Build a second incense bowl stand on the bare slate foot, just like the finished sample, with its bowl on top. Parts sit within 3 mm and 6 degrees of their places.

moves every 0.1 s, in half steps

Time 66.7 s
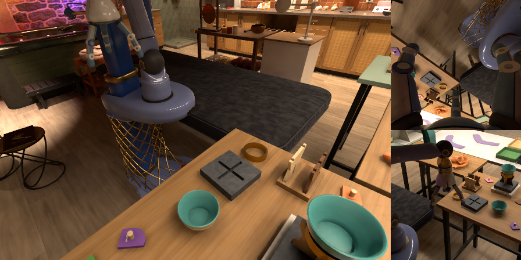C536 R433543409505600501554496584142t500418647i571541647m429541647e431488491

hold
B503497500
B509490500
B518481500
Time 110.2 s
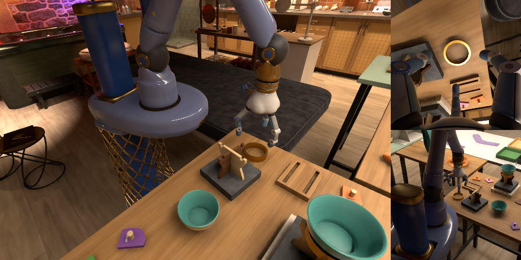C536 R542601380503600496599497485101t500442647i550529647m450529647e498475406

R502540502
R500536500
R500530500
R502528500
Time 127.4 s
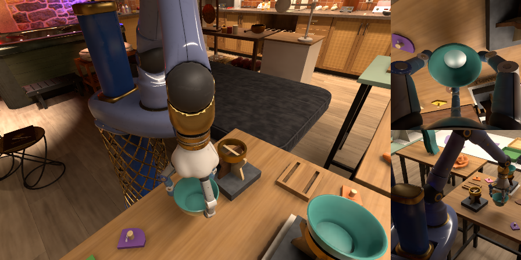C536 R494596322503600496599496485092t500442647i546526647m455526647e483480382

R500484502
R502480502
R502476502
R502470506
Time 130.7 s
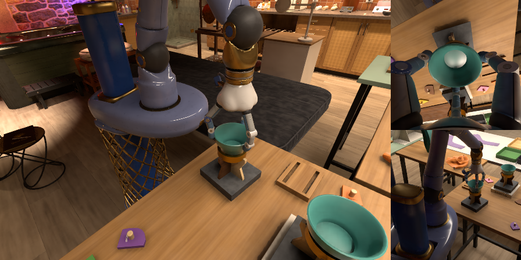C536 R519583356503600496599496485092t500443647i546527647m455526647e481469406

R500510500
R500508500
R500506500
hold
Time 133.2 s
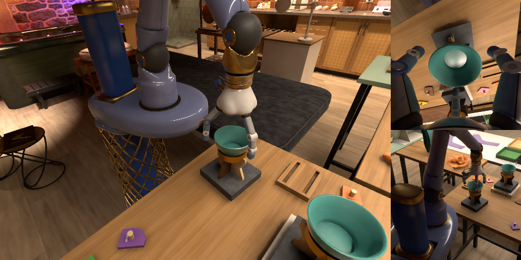C536 R519585356503600496599496485129t500427646i563536646m438536646e482470405

R500486500t500492501i508505500m491505500
R500476500t500492500i508504500
R500466498t500495500
R498458498
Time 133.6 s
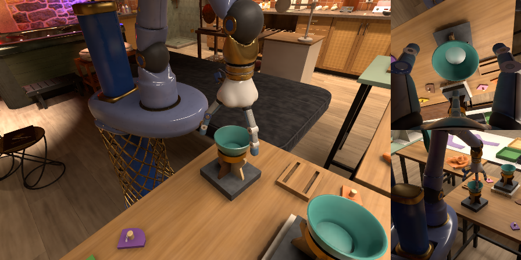C536 R519580356503600496599496485142t500419646i571541646m429541646e480469407

R498450500
R498444506
R494436512
R487434520
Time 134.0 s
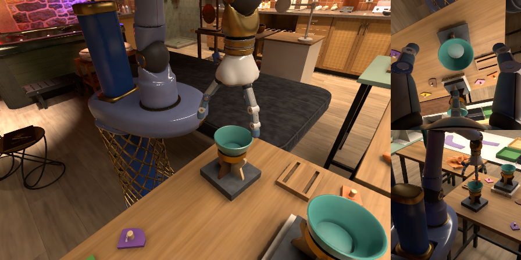C536 R518566357504600496599496485142t500418647i571541646m429541646e474466412

R479436527
R469446537
R460458547
R458468549
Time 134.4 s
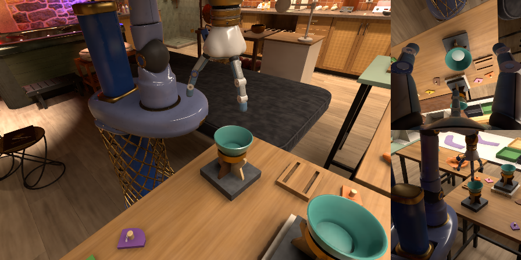C536 R511555366504600496599496485142t500418647i571541646m429541646e462464422

R462480547
R469490541
R475494535
R479496529
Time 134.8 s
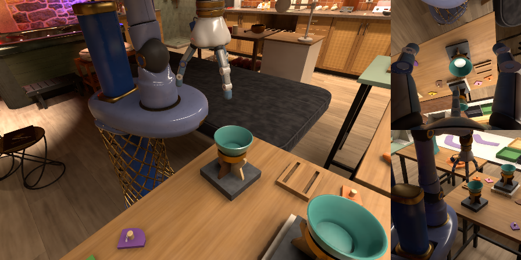C536 R504553375504600496599496485142t500418647i571541646m429541646e452465430

R483496523
R487498516
hold
hold
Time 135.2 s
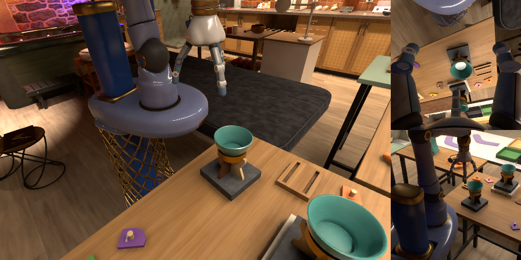C536 R502553377503600496599496485142t500418647i571541646m429541646e449465432

hold
R500498500
hold
hold
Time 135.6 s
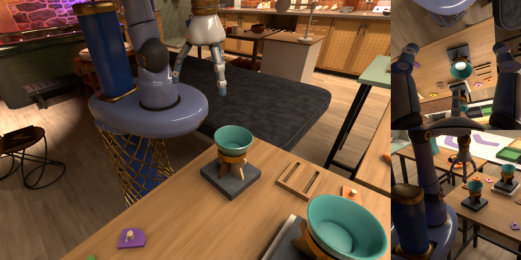C536 R502552377503600496599496485142t500418647i571541646m429541646e449465432

hold
hold
hold
hold
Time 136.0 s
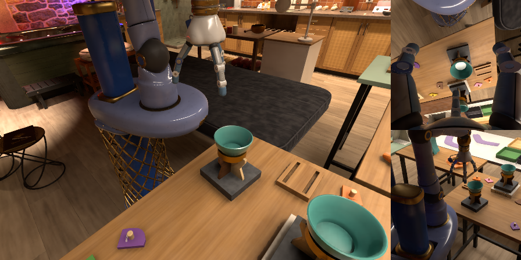C536 R502553377503600496599496485142t500418647i571541646m429541646e449465432

hold
hold
hold
hold
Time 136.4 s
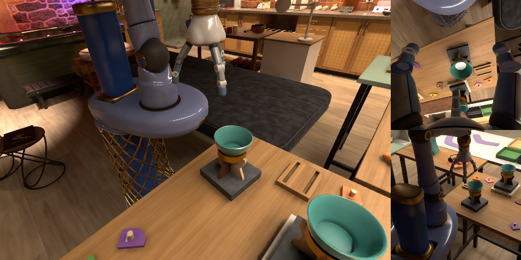C536 R502553377503600496599496485142t500418647i571541646m429541646e449465432

done
